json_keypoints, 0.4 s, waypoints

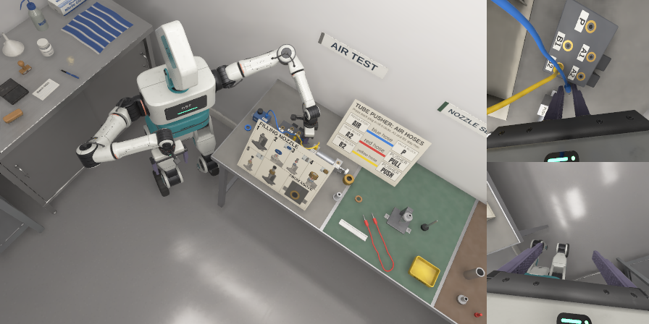R 336 -161 1061, 0 0 -100, 0 -100 0, 128. L 409 558 905, 5 8 -100, -87 49 0, 21. Base. Camera 1068 -292 2592, -36 26 -90, 44 89 8
{"right": {"points": [336.0, -161.0, 1180.6, 336.0, -87.0, 1060.6, 336.1, -235.0, 1060.6]}, "left": {"points": [403.4, 547.8, 1024.4, 391.4, 567.8, 904.9, 426.7, 547.9, 904.9]}, "base": [0.0, 0.0, 0.000]}

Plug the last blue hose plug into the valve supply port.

{"left": {"points": [403.4, 547.8, 1024.2, 400.4, 562.8, 904.8, 417.8, 553.0, 904.8]}, "base": [-0.1, 0.0, 0.000]}
